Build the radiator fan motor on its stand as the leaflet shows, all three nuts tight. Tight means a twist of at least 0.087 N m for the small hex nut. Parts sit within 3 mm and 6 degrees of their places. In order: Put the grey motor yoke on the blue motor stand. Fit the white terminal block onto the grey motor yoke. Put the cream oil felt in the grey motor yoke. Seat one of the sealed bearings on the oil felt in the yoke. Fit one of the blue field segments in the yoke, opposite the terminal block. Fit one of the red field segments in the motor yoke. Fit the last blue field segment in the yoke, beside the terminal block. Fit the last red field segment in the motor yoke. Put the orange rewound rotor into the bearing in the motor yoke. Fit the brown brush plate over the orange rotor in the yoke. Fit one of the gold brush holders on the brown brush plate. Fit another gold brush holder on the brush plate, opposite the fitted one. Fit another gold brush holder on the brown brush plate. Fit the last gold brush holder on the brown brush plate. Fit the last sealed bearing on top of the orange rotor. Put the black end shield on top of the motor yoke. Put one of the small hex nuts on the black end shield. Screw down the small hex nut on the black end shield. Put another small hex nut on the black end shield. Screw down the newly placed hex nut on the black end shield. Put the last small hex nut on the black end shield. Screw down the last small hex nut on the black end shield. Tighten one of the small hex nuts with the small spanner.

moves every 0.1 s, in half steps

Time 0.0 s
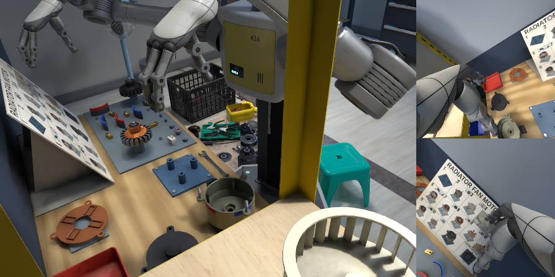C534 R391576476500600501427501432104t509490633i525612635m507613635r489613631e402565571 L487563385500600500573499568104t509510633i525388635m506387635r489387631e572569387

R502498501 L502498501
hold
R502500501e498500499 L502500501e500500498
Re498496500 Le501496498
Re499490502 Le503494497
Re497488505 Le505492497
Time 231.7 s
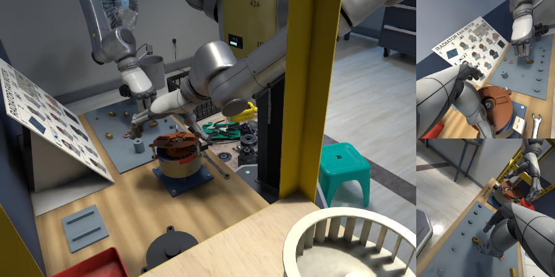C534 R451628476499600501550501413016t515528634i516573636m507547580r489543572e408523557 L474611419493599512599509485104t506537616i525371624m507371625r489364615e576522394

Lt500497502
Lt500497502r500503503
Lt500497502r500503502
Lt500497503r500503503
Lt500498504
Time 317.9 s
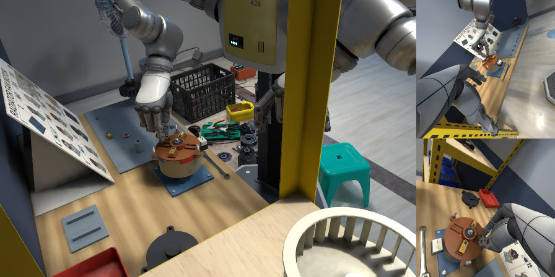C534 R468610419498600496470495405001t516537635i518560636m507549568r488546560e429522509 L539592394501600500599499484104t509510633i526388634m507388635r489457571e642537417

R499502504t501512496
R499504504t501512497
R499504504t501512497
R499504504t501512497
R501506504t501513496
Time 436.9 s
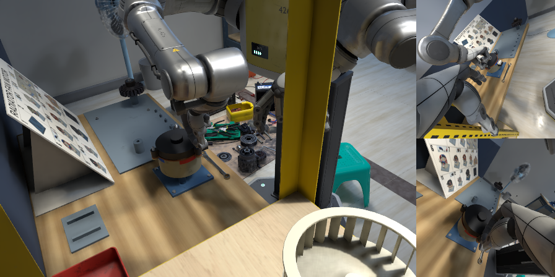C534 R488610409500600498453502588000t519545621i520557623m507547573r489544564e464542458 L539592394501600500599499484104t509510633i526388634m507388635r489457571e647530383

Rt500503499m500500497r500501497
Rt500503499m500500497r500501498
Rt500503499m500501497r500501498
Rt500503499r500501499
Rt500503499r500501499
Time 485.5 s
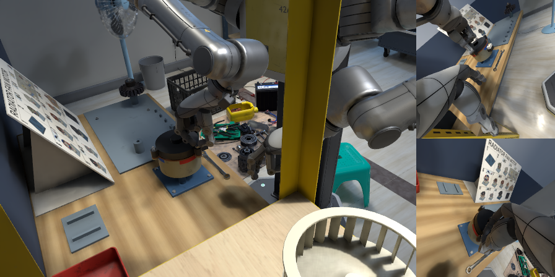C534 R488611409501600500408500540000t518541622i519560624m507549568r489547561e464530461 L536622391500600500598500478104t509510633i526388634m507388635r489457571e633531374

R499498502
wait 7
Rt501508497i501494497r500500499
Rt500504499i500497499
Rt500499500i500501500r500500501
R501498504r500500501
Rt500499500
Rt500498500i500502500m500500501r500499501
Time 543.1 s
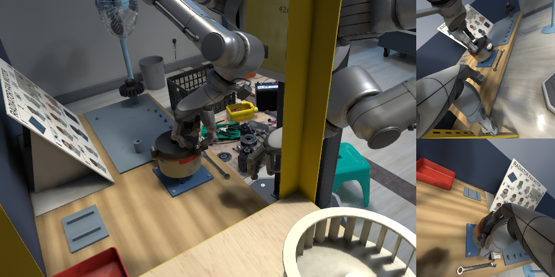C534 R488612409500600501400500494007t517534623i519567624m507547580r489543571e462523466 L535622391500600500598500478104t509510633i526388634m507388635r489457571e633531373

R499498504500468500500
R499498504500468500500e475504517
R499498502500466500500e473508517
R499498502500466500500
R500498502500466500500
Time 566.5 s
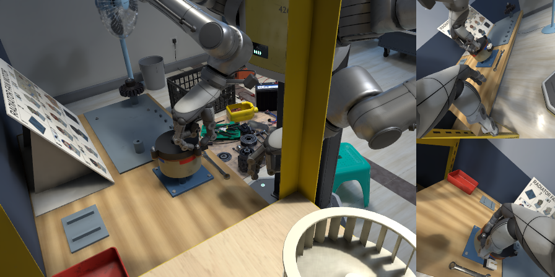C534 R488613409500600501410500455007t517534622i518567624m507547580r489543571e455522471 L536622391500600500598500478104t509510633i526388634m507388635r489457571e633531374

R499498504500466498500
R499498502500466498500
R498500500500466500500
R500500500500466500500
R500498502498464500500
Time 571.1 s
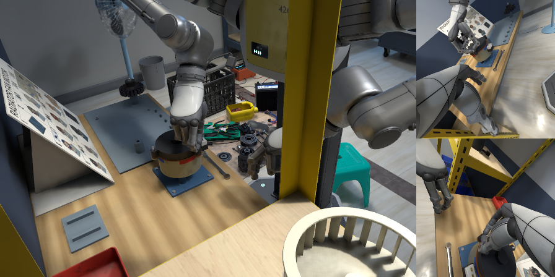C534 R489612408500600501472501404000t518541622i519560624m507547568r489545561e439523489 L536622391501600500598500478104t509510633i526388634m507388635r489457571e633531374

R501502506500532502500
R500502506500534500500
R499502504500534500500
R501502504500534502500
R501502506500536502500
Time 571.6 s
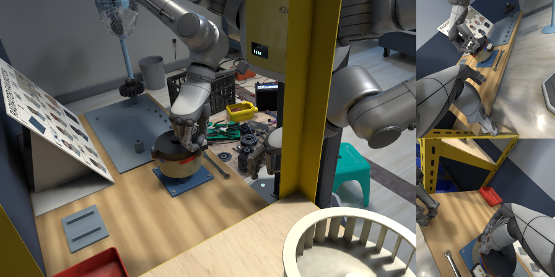C534 R488612408500600501443500418000t518542622i519560624m507549568r489546560e445521483 L536622391501600500598500478104t509510633i526388634m507388635r489457571e633531374

R501502506500536500500
R501502506500534500500
R500502506500534500500
R500502506500536500500
R499502504502536500500
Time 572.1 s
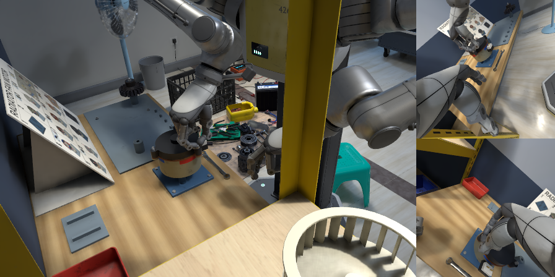C534 R488612409500600500419500441000t518542623i519559623m507549568r489546560e451521476 L536622391501600500598500478104t509510633i526388634m507388635r489457571e633531374

R501502504502536500500
R501502504500536500500
R501502504500536500500
R501504504500534500500t501507497
R500504502500534500500
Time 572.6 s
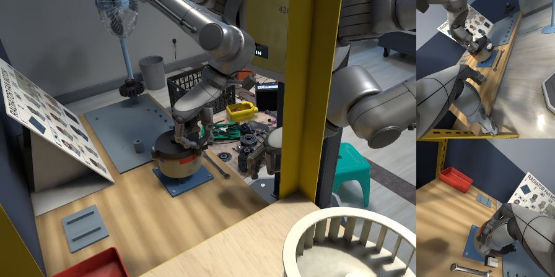C534 R488612409501600500404501471000t518541622i519559623m507549568r489546560e456522471 L536622391501600500598500478104t509510633i526388634m507388635r489457571e633531374

R502502501502534500500
R502502501502534500500
R502502501500534500500
R500504502500532500500
R501504504500532500500t501507498
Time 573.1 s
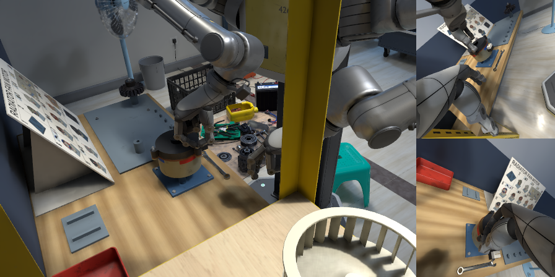C534 R488612409501600500400501503000t518542622i519558623m507549568r489546560e461525466 L536622391501600500598500478104t509510633i526388634m507388635r489457571e633531374

R500502502500532500500t501507498
R502504501500530500500t501507498
R502504501500530500500t501507498
R500504502500528500500t501507498i501494498
R502504501500528500500t501507498
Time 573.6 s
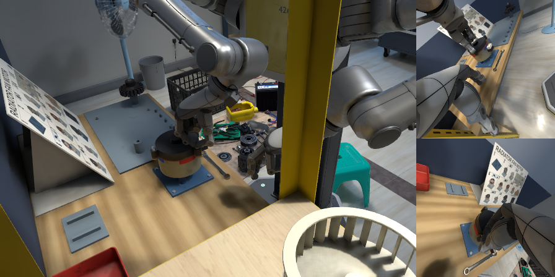C534 R488612409500600500405500531000t518542622i519558623m507549568r489546560e463529462 L536622391501600500598500478104t509510633i526388634m507388635r489457571e633531374

R502504501500524500500
R500504502501514498500
hold
Rt500506498
Rt500506498
R500498502500500500500
hold
Rt500507497i501493496
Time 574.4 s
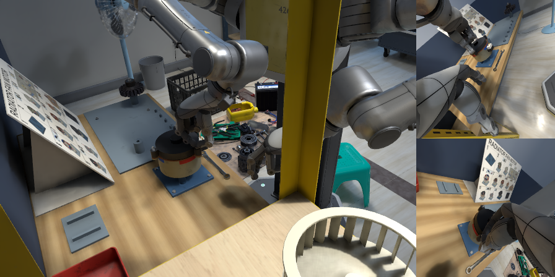C534 R488612409501600501408500540000t518543622i519558624m507549568r489546560e464530461 L536622391501600500598500478104t509510633i526388634m507388635r489457571e633531374

hold
Rt500506498i501494497
Rt500502499i500498499
Rt500499500i500501500
hold
Rt500498500i500501500
Ri500502500
Rt499497500i499503500
Rt499494500i499506500m500499503r500499503
Rt499494500i499506500m500499506r500499506
Rm500500506r500499506
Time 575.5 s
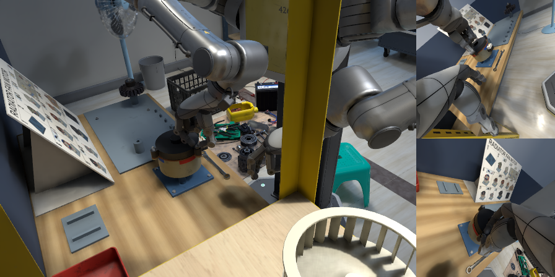C534 R488612409501600501408501540004t517536622i518565624m507548571r489545563e464530461 L536622391501600500598500478104t509510633i526388634m507388635r489457571e633531374

Rm500500507r500499506
Rt500499500i500501500m499499506r500499505
Rr500499504
R499500504500490500500m500499503
R501502504498478500500
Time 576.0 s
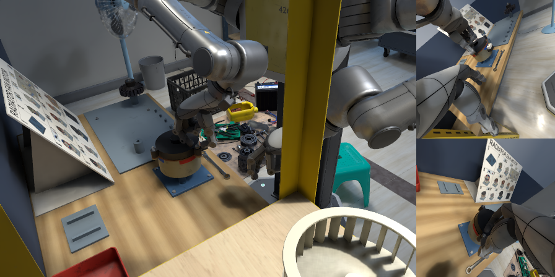C534 R488612409501600501407500537007t517534622i518568624m507547579r489544571e464530462 L536622391501600500598500478104t509510633i526388634m507388635r489457571e633531374

R501502504498472500500r500500501
R499500504500472500500
R499500502500470500500
R500500502500470500500
R500498502500470500500
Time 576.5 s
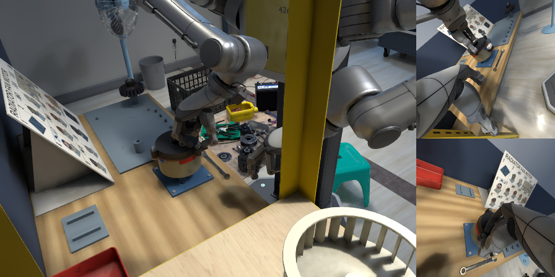C534 R488613409500600501401500510007t517534622i518568623m507547580r489544571e462527464 L536622391501600500598500478104t509510633i526388634m507388635r489457571e633531374

R500498502500468500500
R500500502500468498500
R500500500500468498500
R500500500500466500500
R500500500500464500500
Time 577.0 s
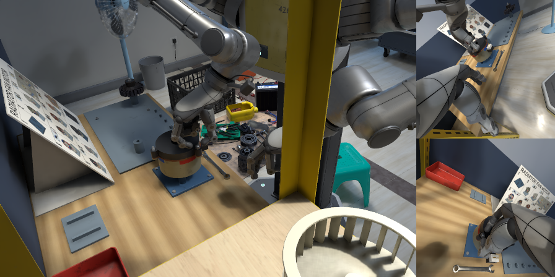C534 R488613409500600501402501479008t517534622i518569624m507547580r489544571e458524468 L535622391501600500598500478104t509510633i526388634m507388635r489457571e633531374

R502500500498466500500
R500500502498466500500
R499498504500464498500
R499498504500464498500
R497498503500466500500
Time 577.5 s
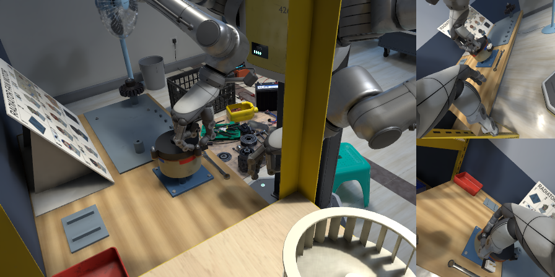C534 R488613409500600501415501448007t517534622i519567623m507547580r489544571e452522474 L536622391500600500598500478104t509510633i526388634m507388635r489457571e633531374

R499498502500466500500
R500498502500466500500
R500498502500466498500
R500498502498466499500
R499498502498466499500
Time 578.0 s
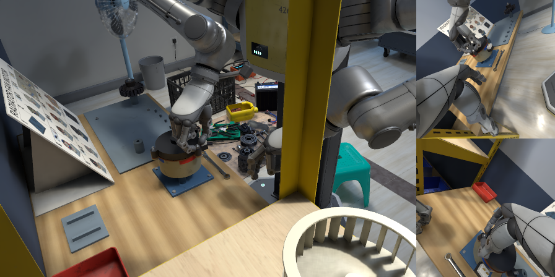C534 R488613408500600501436501423007t517534622i518567624m507547580r489544571e446522480 L536622391500600500598500478104t509510633i526388634m507388635r489457571e633531374

R499500502500466500500
R499498504500466500500
R501498504500466498500
R500498502500466498500
R499498502500468500500
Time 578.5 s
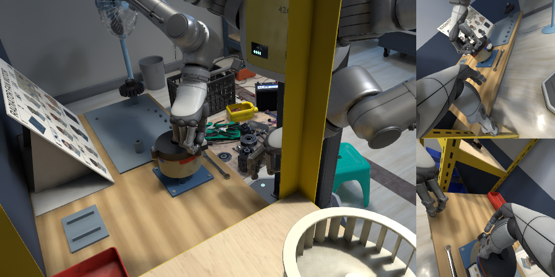C534 R488613408499600501465501406007t517534622i518567624m507547580r489544571e440524487 L536622391500600500598500478104t509510633i526388634m507388635r489457571e633531374

R500498502500468498500
R500498502500470498500e484506520
R499498502498470499500
R500498502498470499500
R500498502500472500500
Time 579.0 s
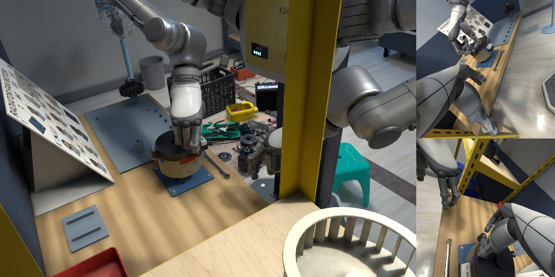C534 R489613408499600500494500400007t517534622i518567624m507547580r489544571e436525492 L536622391500600500598500478104t509510633i526388634m507388635r489457571e634531374

R500498502500472500500
R500498502500474498500
R500498502500484498500
hold
hold
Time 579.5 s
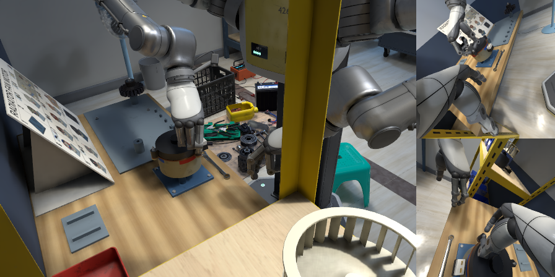C534 R489612408499600501512501401007t517534622i518567624m507547580r489544571e433528495 L536622391501600500598500478104t509510633i526388634m507388635r489457571e634531374

hold
Rt500503500i500497500
Rt501505500i501495500
Rt501505500
Rt501505500i501495500
Rt501505500i500495500
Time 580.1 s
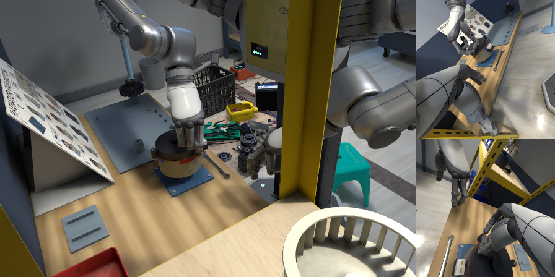C534 R489612408499600501512501401000t518540623i519562624m507547580r489544571e433528495 L536622391501600500598500478104t509510633i526388634m507388635r489457571e634531374

Rt500501500i500495500
R500500502t500501500i500499500
R500504502t501506498i501495498m500500499r500500499
Rt501509497i501493496m500500497r500500497
R499504504t501510497
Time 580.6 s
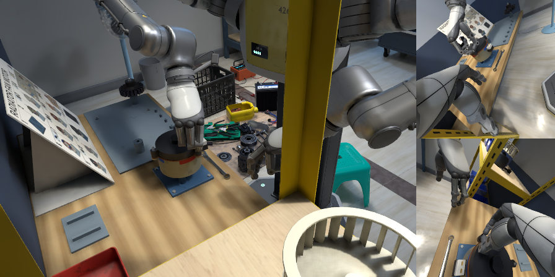C534 R489612408499600500512500401000t518541623i519559624m507547578r489544570e433528495 L536622391500600500598500478104t509510633i526388634m507388635r489457571e633531374

Rt501510497i501492496m500500496r500500497
Rt501510496m500500497r500500497
Rt501511496i502491496m500500497r500500497
R499506502t501512495i502491495m500500497r500500497
Rt501512495i502490495m500500497r500501497
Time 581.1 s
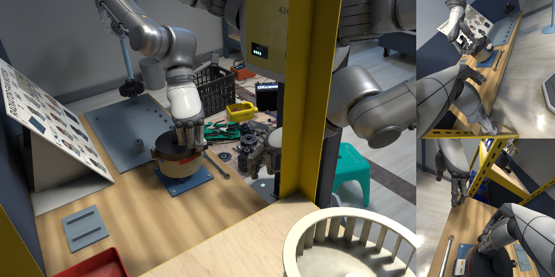C534 R489612408499600500512500401000t518542622i520558623m507547573r489544565e433528495 L536622391500600500598500478104t509510633i526388634m507388635r489457571e633531374

Rt501513495m500500497r500501497
Rt501513495m500500497r500501497
hold
Rt501513495m500501497r500501498
Rt501510497i501492496
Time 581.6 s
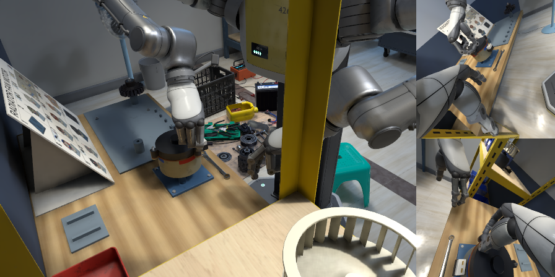C534 R489613408499600500512500401000t519544621i520557622m508548569r489546561e433529495 L536622391500600500598500478104t509510633i526388634m507388635r489457571e633531374

Rt501510497i501492496r500501499
Rt501511496
Rt501511496i501493497
Rt501508497i501495498m499500500
R491500506t499500499i500501500m499499504r500499504
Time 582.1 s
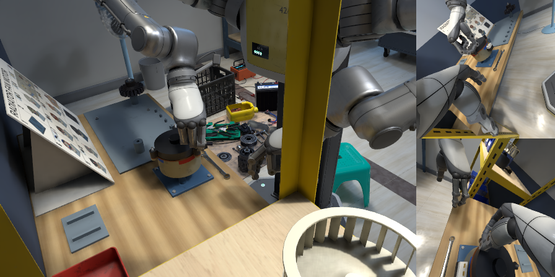C534 R490613408500600500512500401000t519546621i520555621m507548569r489546561e433528494 L536622391500600500598500478104t509510633i526388634m507388635r489457571e633531374

Rt498491501i498509502m499499509r500497507
Rt498487501i498512502m500500508r500498507
Ri498513503r500499506
Rt499493501i499507502m500500505r500500505
Ri500502501
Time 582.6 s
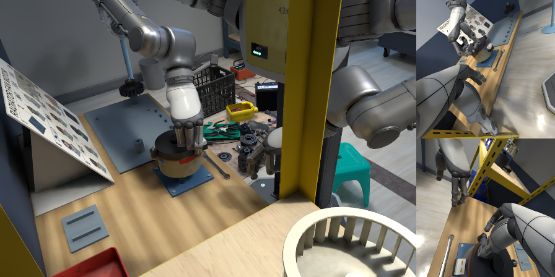C534 R488613408499600501512501401008t517534622i518569624m507547579r489544571e433529495 L535622391501600500598499478104t509510633i526388634m507388635r489457571e633531374

Ri500499500
hold
hold
R500496502500490500500
R500496502500480500500
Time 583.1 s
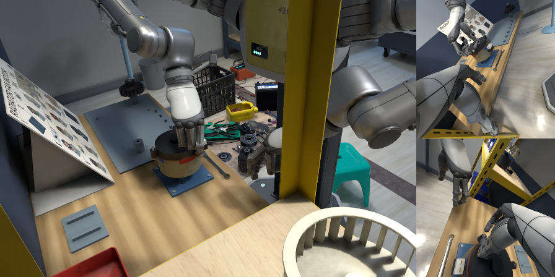C534 R489612408499600501517501401008t517533622i518568624m507547581r489544572e433529495 L536622391500600500598500478104t509510633i526388634m507388635r489457571e634531374

R501496504500480500500
R501498504500482500500
hold
R500498502
hold
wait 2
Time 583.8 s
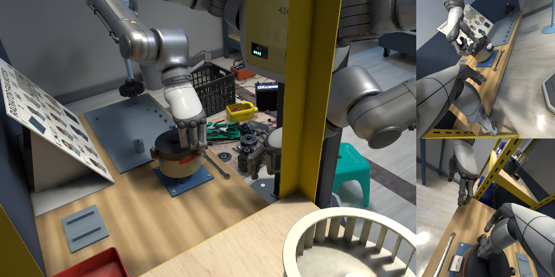C534 R489612408499600501527501404008t517533622i518568624m507547581r489544572e431532496 L536622391500600500598500478104t509510633i526388634m507388635r489457571e634531374

R497498505
hold
R497498503
R499498502
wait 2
Rt500503500i500496500
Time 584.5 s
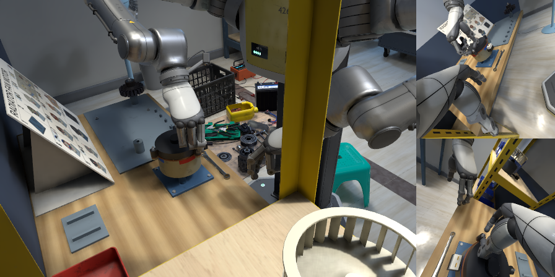C534 R488612408499600501527501404008t517533622i518568624m507547581r489544572e430532497 L536622391501600500598500478104t509510633i526388634m507388635r489457571e634531374

Rt501505500i501495500
Ri501494500
Rt501505500i501494500
Rt501505500i500494500
Rt501505500i500494499
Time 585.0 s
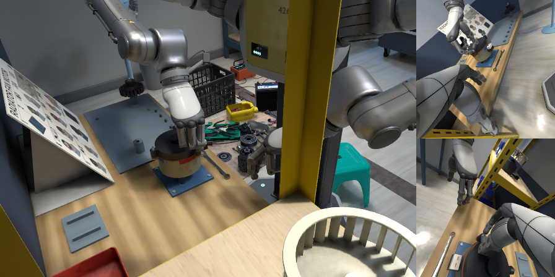C534 R488612408499600501527501404000t518540622i519561625m507547581r489544572e430532497 L536622391501600500598500478104t509510633i526388634m507388635r489457571e634531374

Rt500501500i499500499
Rt501504499i501495498m500500499r500500499
Rt501507497i502492496m500500496r500500497
Rt500506498i501493497
Rm500500496r500500497
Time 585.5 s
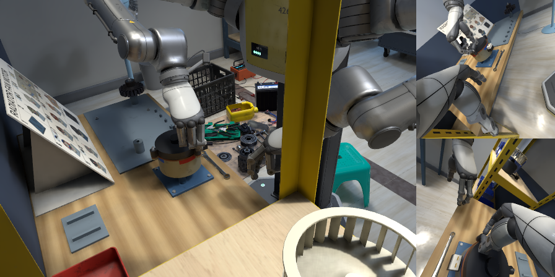C534 R488612408499600501527501404000t518541623i519559624m507547577r489544569e430532497 L536622391501600500598500478104t509510633i526388634m507388635r489457571e634531374

Rt501505498i501494497m500500497r500500497
Rm500500497r500500497
Rt500506498i501494497m500500497r500500497
Rt500507498i501493497m500500497r500501497
Ri501492496m500500497r500501497
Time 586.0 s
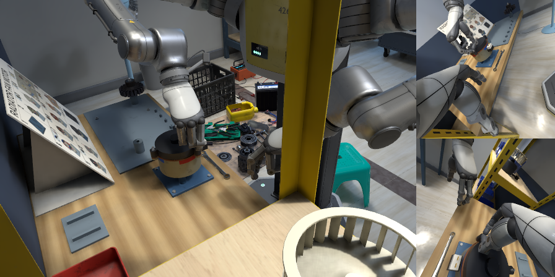C534 R488612408499600501527501404000t518541623i519559624m507547572r489544564e430532497 L536622391501600500598500478104t509510633i526388634m507388635r489457571e634531374

Rt501508497i502491496m500500497r500501497
R501500504t501509496i502490495m500500497r500501497
Rt501510496m500501497
Rt501510496i502490494r500501499
Rt501510496r500501499
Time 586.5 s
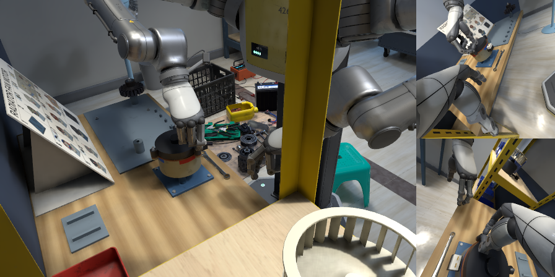C534 R488612408499600501527501404000t518542622i520559624m507548568r489546561e430532497 L536622391501600500598500478104t509510633i526388634m507388635r489457571e634531374

Rt501509496i502490495
Rt501510496
R501500504500504500500t501510496
R501500504500510500500t501510496
R503500503500516500500t501510496
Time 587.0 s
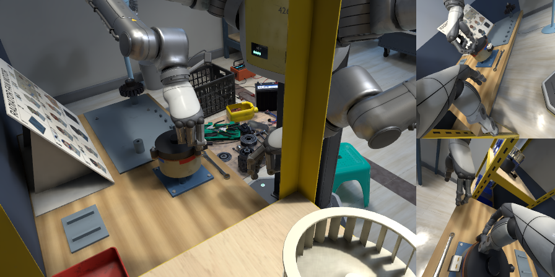C534 R488612408499600501522501402000t518542622i521558624m507548568r489546560e431531497 L536622391501600500598500478104t509510633i526388634m507388635r489457571e634531374

R503500503500518500500t501510496e514478488
R501502504500518500500t501510496
R499502504500518500500t501509497
R501502504500518500500t501509497
R501502504500518502500
